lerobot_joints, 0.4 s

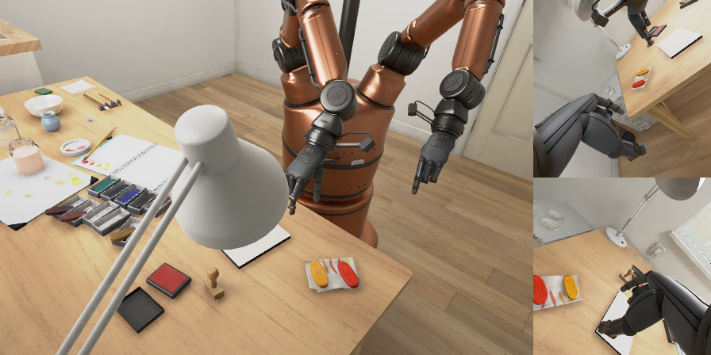R joints -15 46 -12 87 108 -40 -70, 629 -189 127, 14 4 -99, 65 -76 6, 41, tips 13 3 104, 13 75 106, 6 37 62, -8 34 56. L joints -5 35 -1 104 22 7 -52, 558 71 134, 4 -8 -100, -86 50 -8, 40, tips 13 -3 104, 13 -75 106, 6 -37 62, -8 -34 55. Torso joints 23. Camera 1192 -293 594, -81 3 -58, 2 100 3
{"right_j1.pos": -15.1, "right_j2.pos": 46.2, "right_j3.pos": -12.2, "right_j4.pos": 87.0, "right_j5.pos": 108.2, "right_j6.pos": -40.4, "right_j7.pos": -70.0, "right_grip.pos": 50, "right_thumb_x.pos": 12.5, "right_thumb_y.pos": 2.8, "right_thumb_z.pos": 104.3, "right_index_x.pos": 12.9, "right_index_y.pos": 75.2, "right_index_z.pos": 105.5, "right_middle_x.pos": 5.6, "right_middle_y.pos": 36.6, "right_middle_z.pos": 62.0, "right_ring_x.pos": -8.2, "right_ring_y.pos": 34.2, "right_ring_z.pos": 55.7, "left_j1.pos": -5.4, "left_j2.pos": 35.3, "left_j3.pos": -0.5, "left_j4.pos": 103.9, "left_j5.pos": 22.2, "left_j6.pos": 7.3, "left_j7.pos": -51.7, "left_grip.pos": 50, "left_thumb_x.pos": 12.7, "left_thumb_y.pos": -3.3, "left_thumb_z.pos": 104.3, "left_index_x.pos": 12.9, "left_index_y.pos": -75.4, "left_index_z.pos": 105.7, "left_middle_x.pos": 5.6, "left_middle_y.pos": -36.6, "left_middle_z.pos": 62.4, "left_ring_x.pos": -8.1, "left_ring_y.pos": -34.0, "left_ring_z.pos": 55.1, "t1.pos": 22.6}

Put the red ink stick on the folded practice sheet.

{"right_j1.pos": -13.8, "right_j2.pos": 40.6, "right_j3.pos": -12.5, "right_j4.pos": 93.1, "right_j5.pos": 105.8, "right_j6.pos": -37.8, "right_j7.pos": -73.9, "right_grip.pos": 50, "right_thumb_x.pos": 12.7, "right_thumb_y.pos": 2.8, "right_thumb_z.pos": 104.4, "right_index_x.pos": 12.9, "right_index_y.pos": 75.4, "right_index_z.pos": 105.5, "right_middle_x.pos": 5.7, "right_middle_y.pos": 36.6, "right_middle_z.pos": 62.2, "right_ring_x.pos": -8.2, "right_ring_y.pos": 34.1, "right_ring_z.pos": 55.3, "left_j1.pos": -5.4, "left_j2.pos": 35.3, "left_j3.pos": -0.5, "left_j4.pos": 103.9, "left_j5.pos": 22.2, "left_j6.pos": 7.3, "left_j7.pos": -51.7, "left_grip.pos": 50, "left_thumb_x.pos": 12.4, "left_thumb_y.pos": -3.3, "left_thumb_z.pos": 105.0, "left_index_x.pos": 12.9, "left_index_y.pos": -75.6, "left_index_z.pos": 105.7, "left_middle_x.pos": 5.6, "left_middle_y.pos": -36.5, "left_middle_z.pos": 62.4, "left_ring_x.pos": -8.1, "left_ring_y.pos": -34.0, "left_ring_z.pos": 54.6, "t1.pos": 22.6}
